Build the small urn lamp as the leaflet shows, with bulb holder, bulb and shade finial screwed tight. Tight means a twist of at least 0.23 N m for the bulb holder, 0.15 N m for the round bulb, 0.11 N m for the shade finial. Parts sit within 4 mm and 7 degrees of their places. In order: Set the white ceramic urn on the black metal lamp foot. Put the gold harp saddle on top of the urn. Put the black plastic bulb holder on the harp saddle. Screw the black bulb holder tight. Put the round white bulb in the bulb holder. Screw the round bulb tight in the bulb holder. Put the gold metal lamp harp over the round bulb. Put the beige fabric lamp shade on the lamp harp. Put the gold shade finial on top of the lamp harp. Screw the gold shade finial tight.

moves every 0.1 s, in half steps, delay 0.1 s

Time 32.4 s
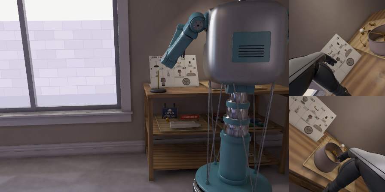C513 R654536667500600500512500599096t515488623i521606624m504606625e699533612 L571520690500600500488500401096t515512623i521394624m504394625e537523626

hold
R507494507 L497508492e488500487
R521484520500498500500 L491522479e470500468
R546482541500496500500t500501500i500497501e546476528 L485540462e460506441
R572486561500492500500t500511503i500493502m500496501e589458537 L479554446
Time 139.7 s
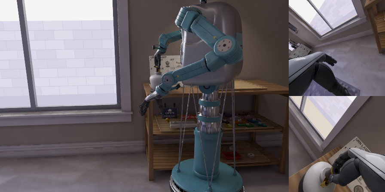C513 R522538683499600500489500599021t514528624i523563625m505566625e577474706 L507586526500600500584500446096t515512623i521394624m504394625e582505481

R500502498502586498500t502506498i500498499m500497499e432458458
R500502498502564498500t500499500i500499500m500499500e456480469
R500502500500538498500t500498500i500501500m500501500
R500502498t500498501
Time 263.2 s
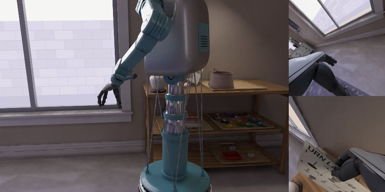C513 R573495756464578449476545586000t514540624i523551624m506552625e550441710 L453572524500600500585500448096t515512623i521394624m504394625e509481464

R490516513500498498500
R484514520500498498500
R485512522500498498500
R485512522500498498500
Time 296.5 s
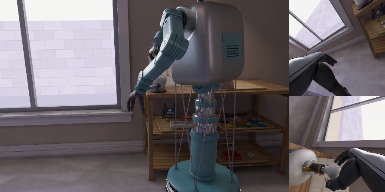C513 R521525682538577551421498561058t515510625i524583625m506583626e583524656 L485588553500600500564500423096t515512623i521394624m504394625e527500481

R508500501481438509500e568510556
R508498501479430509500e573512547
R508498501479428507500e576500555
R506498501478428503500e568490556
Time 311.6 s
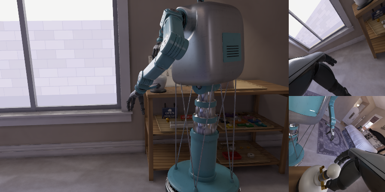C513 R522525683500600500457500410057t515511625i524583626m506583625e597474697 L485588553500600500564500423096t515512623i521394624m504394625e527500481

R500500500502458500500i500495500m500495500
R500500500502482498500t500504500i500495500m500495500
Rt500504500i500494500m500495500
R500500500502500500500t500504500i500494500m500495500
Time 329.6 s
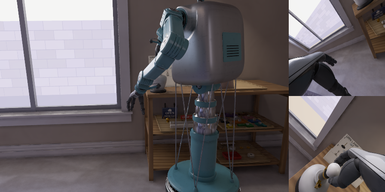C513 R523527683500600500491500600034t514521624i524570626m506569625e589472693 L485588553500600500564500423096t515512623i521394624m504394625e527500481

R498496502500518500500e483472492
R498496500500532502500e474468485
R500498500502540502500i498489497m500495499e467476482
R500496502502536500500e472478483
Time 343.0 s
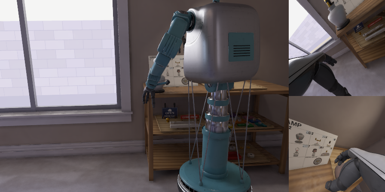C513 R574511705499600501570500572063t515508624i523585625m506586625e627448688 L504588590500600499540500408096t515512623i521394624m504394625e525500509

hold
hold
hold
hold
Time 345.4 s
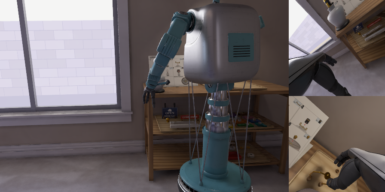C513 R647541739500600500508500600050t515515624i523579625m506580625e704465681 L504588590500600500541500409096t515512623i521394624m504394625e525500508

R500512502e502516498
hold
hold
R500500500
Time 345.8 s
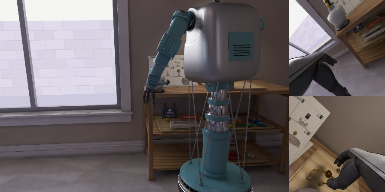C513 R648544740500600500508500600050t515515624i523579625m506580625e704467681 L504588589500600500541500409096t515512623i521394624m504394625e525500509

hold
hold
R498508498500502500500
R496518499
R498530498500502500500
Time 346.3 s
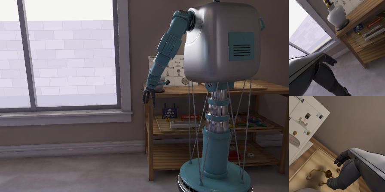C513 R647545739500600500509500600050t515515624i523579625m506580625e703467682 L504588589500600500541500409096t515512623i521394624m504394625e525500509

R500534498
R500528500
R500516500
hold
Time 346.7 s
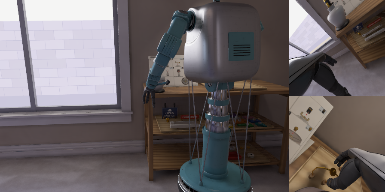C513 R647551739500600500510500600050t515515624i523579625m506580625e702469683 L504588589500600500541500409096t515512623i521394624m504394625e525500509

R500502500
Rt500503500i500498500m500498500
Rt500505500i500495500m500495500
hold
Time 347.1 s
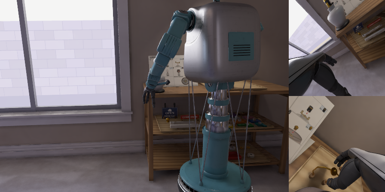C513 R647551739500600500510500600046t515517624i523577625m506578625e702470683 L504588589500600500541500409096t515512623i521394624m504394625e525500509

Rt500504500i500496500m500495500
Rt500503500i500496500m500496500
Rt500503500i500496500m500496500
Rt500503500i500496500m500496500
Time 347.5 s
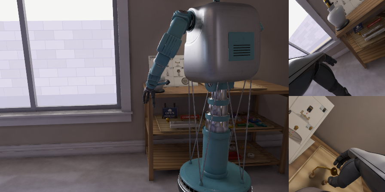C513 R647551739500600500510500600036t515521624i523571625m506572625e702470683 L504588589500600500541500409096t515512623i521394624m504394625e525500509

Rt500503500i500496500m500496500
Rt500504500i500496500m500496500
Ri500496500m500496500
Rt500504500i500496500m500496500
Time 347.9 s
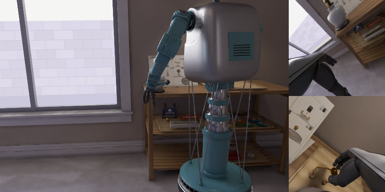C513 R647551739500600500510500600027t516525624i523567625m506567625e702470683 L504588589500600500541500409096t515512623i521394624m504394625e525500509

Rt499504500i500496500m500496500
Rt499504500i500496500m500496500
Rt500504500i500496500m500496500
Rt500499500i501500500m500495500
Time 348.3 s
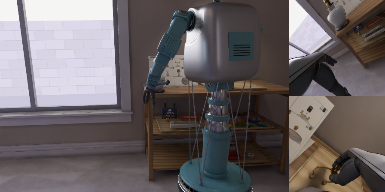C513 R647551739500600500510500600020t515528624i524563625m506563625e702470683 L504588589500600500541500409096t515512623i521394624m504394625e525500509

Rt500501500i500499500m501500500
Rt500506499i500498499m500499499
Rt501510498i499496499m500498499
Rt501507498i499497499m499498499
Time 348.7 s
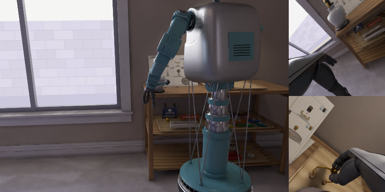C513 R647551739500600500510500600018t515529624i524562625m507562625e702470683 L504588589500600500541500409096t515512623i521394624m504394625e525500509

Rt501507498i499496499m500497499
R500498500
R500492500
R500484500
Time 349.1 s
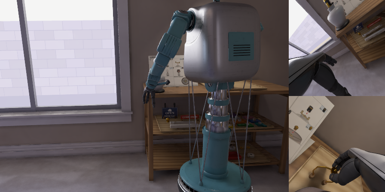C513 R647551739500600500510500600018t515529624i524562625m507562625e702469682 L504588590500600500541500409096t515512623i521394624m504394625e525500509

R500476500
R500468500t500507498
R500460500t500508498m499496498
R500462498
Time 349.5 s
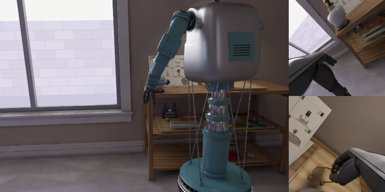C513 R647544739500600500510500600018t515529624i524562625m506562625e704467681 L504588590500600500541500409096t515512623i521394624m504394625e525500509

R500468498t501509498i499495498
R500480500
Rt501510498i499494499m500496499
hold
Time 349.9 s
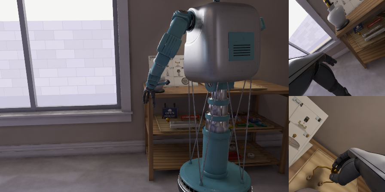C513 R647540739500600500510500600017t515530624i523562625m506562625e705466680 L504588589500600500541500409096t515512623i521394624m504394625e525500509

hold
hold
R494480497e500488500
R485460490500498500500e504482498
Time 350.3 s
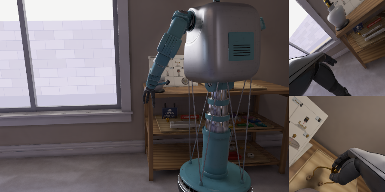C513 R647539739500600500510500600017t515530624i524562626m506562625e705465680 L504588590500600500541500409096t515512623i521394624m504394625e525500509

R461440477500486500500e500478500
R437430464500472500500e494476503
R413428451500462500500e485472510
R402434442500458500500e472470518
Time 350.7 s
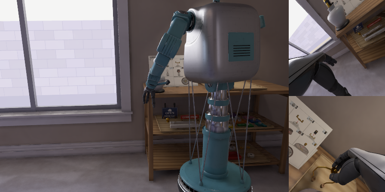C513 R634525732500600501492499600017t515530624i524562626m506562625e704460681 L504588590500600500541500409096t515512623i521394624m504394625e525500509

R397444439500456500500e463470523
R396448443500456500500e455468524
R394452443500456500500e445468527
R392454441498456500500e437470528
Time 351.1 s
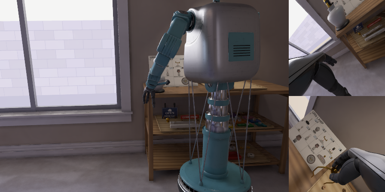C513 R613514719500600501461499592017t515530624i524562626m506562625e694454686 L504588589500600500541500409096t515512623i521394624m504394625e525500508

R389456440498458500500e429464525
R387460438500458500500
R387464440500456500500
R388460442500456502500
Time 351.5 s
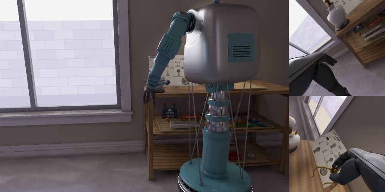C513 R589505707501600501435500576017t515530624i524562626m506562625e678447692 L503588590500600500541500409096t515512623i521394624m504394625e525500508

R390468444498458502500e413476511
R386472446498458502500e406482508
R382476445500458500500e402486503
R380480443500456500500e395496497
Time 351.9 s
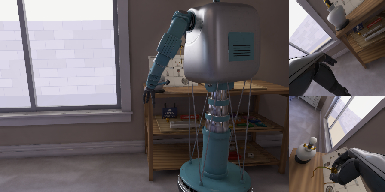C513 R565499695501600500415500552017t515530624i524562626m506562625e658443693 L504588589500600500541500409096t515512623i521394624m504394625e525500509

R378486445500456502500e392506492
R377492449500460502500e391516486
R380504459500470502500t500509497e390522478
R387514470500480502500e395524471
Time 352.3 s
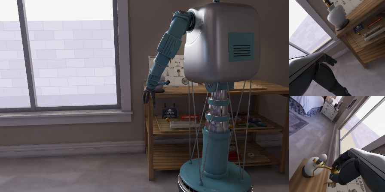C513 R539497684501600500403500526017t515530624i524562626m506562625e634445690 L504588590500600500541500409096t515512623i521394624m504394625e525500508

R408526488500490502500
R430530501
R448528507e451536482
R460520505e464536486
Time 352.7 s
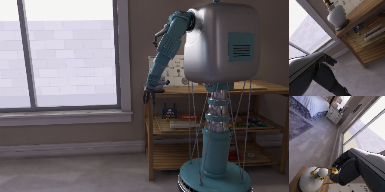C513 R523503683500600500402500521017t514530624i524561626m506562625e619452685 L504588590500600500541500409096t515512623i521394624m504394625e525500508

R476512503e481524492
R490506503e494510497
hold
R500502502
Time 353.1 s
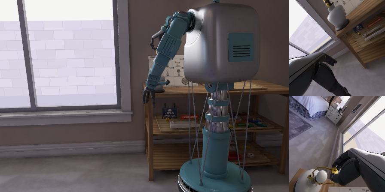C513 R519504683500600500402500522017t514530624i524561626m506562625e616455684 L504588589500600500541500409096t515512623i521394624m504394625e525500508

hold
hold
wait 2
R498498498500502502500
R498498496499506506500e505510505
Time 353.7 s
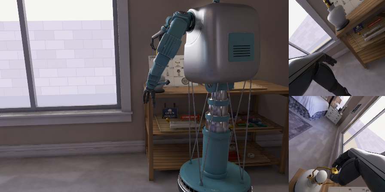C513 R519505683500600500402500522017t514530624i524561626m506562625e616455684 L504588590500600500541500409096t515512623i521394624m504394625e525500508

R499498496497508506500e511516509
R501498496497506506500e509514509
Re504508503
hold
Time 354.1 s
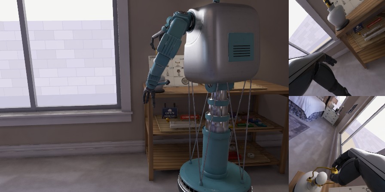C513 R519504682495600499404495526017t514530624i524561626m506562625e617458685 L504588590500600500541500409096t515512623i521394624m504394625e525500508

R500500500
hold
hold
hold
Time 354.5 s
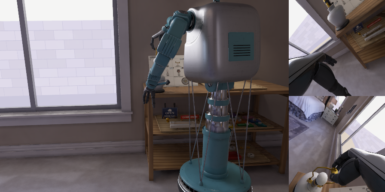C513 R519504682495600499404495526017t514530624i524561626m506562625e617458685 L504588590500600500541500409096t515512623i521394624m504394625e525500509

R500500500
hold
hold
R500504500
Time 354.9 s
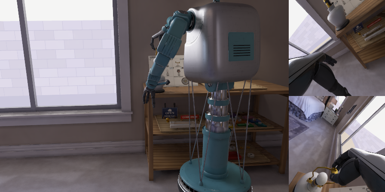C513 R519505682495600499404495526017t514530624i524561626m506562625e617458685 L504588590500600500541500409096t515512623i521394624m504394625e525500509

R500506500
R500508500
R500508500
hold
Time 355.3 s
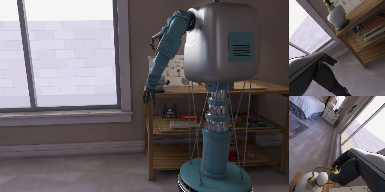C513 R519506682495600499404495526017t514530624i524561626m506562625e617459685 L504588589500600500541500409096t515512623i521394624m504394625e525500509

R500502500500502500500
hold
hold
R500500500
